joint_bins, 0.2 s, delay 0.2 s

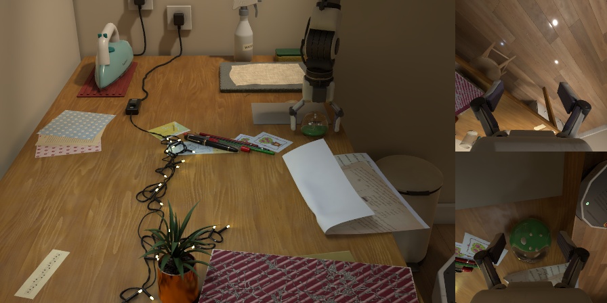R joints 118 55 100 -74 -24 -19, 414 -538 768, 0 0 -100, -64 77 0, 92. L joints 122 0 68 0 -53 0, 680 247 989, 0 0 -100, 0 100 0, 96. Torso joints 685. Camera 1439 154 1366, -63 -61 -48, -70 72 0

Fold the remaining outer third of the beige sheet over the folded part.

128 129 128 128 127 127 143 128 128 128 128 128 128 255 128
